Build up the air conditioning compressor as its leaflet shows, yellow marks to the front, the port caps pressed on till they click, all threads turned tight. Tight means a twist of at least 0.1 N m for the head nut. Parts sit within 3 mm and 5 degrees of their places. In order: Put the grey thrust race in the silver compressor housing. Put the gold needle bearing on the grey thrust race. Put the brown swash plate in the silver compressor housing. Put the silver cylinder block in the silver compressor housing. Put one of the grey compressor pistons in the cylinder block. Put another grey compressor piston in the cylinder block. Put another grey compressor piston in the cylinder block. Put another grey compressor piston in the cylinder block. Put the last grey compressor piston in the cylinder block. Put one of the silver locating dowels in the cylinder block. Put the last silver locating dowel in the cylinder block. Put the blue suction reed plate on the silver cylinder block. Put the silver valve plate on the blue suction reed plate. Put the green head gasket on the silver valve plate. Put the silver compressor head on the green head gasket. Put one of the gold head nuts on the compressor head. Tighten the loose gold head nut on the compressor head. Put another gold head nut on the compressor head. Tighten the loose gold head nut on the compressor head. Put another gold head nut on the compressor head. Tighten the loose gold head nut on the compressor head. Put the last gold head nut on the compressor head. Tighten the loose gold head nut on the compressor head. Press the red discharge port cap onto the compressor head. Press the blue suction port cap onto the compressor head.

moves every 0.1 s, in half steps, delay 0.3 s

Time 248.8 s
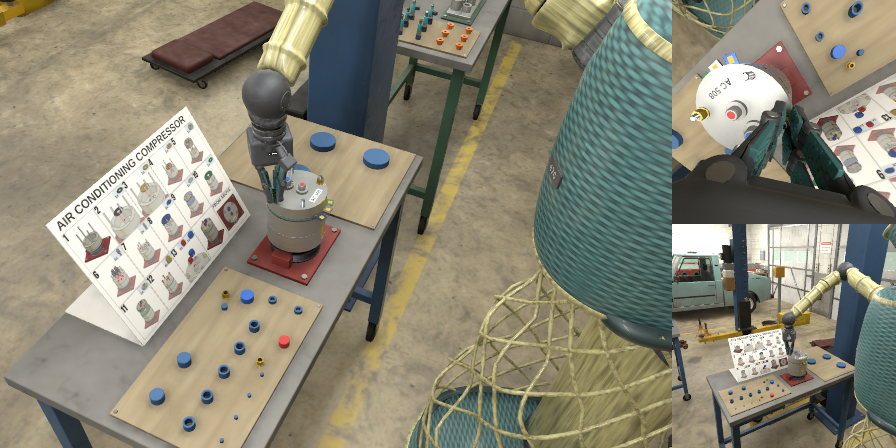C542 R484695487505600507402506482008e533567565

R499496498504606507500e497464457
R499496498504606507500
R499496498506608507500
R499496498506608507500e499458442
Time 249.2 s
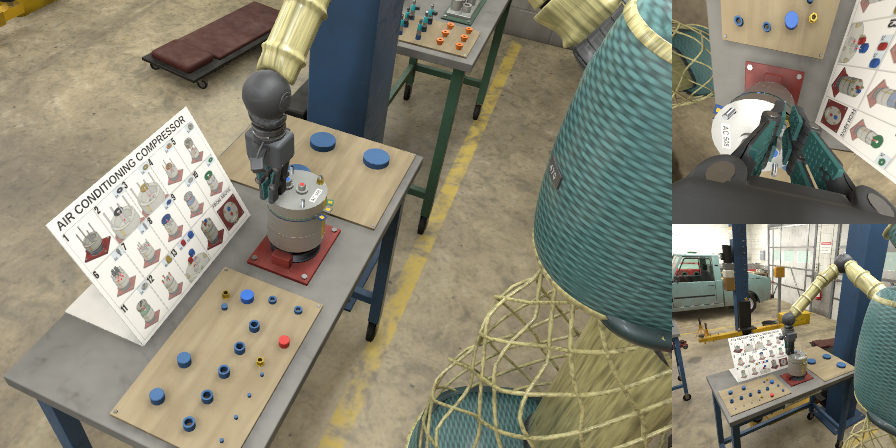C542 R484695487505600507418500558008e532555554

R499496498506608509500
R499496498506600509500
R499496498504592507500e500472454
R499496498504592505500
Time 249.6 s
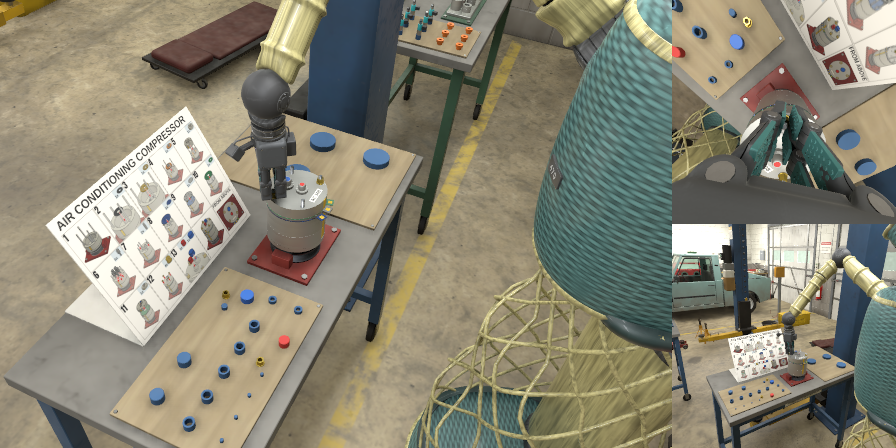C542 R484695487505600506487494599008e532547544

R499496498506602507500
R499496498506610509500
R499496498506616509500
R499496498506606507500
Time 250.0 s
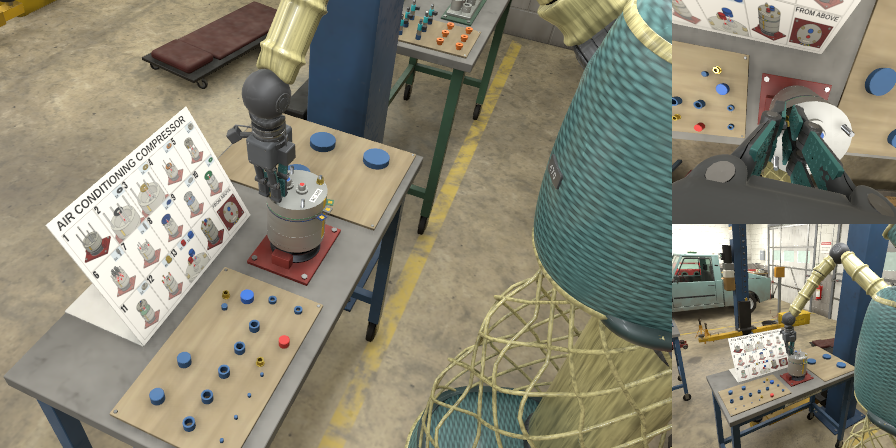C542 R484695487505600506566492575008e531539529

R499496498505582505500
R499496498503556503500e502488462
R499496498503534503500e501494489
R499496498502522501500
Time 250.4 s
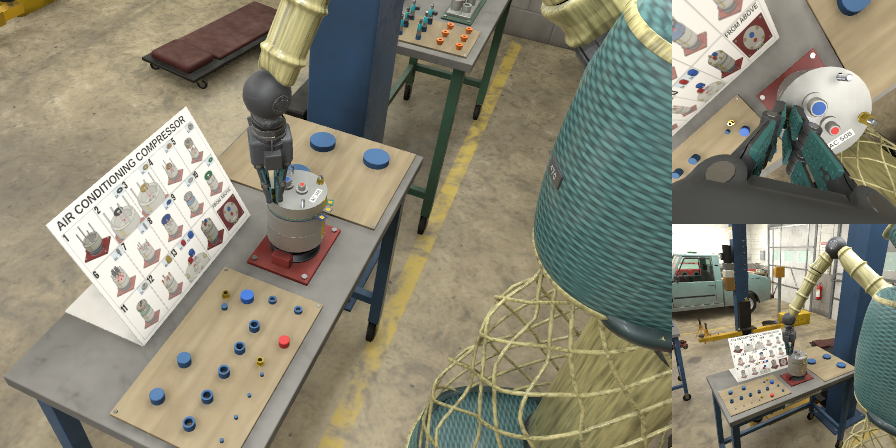C542 R484695487505600507599494513008e532534517

R499496498501518502500
R499496498501518502500
R499500498500494500500
hold
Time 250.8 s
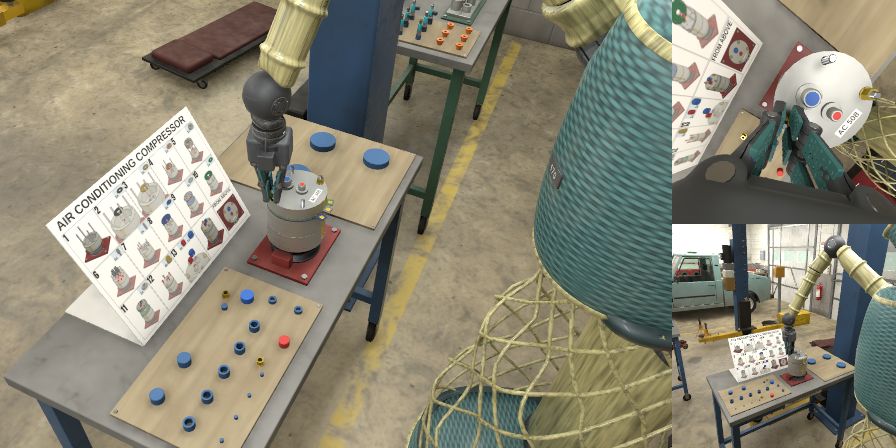C542 R484695487505600507599496486008e532532511

hold
hold
hold
R499500498500512500500
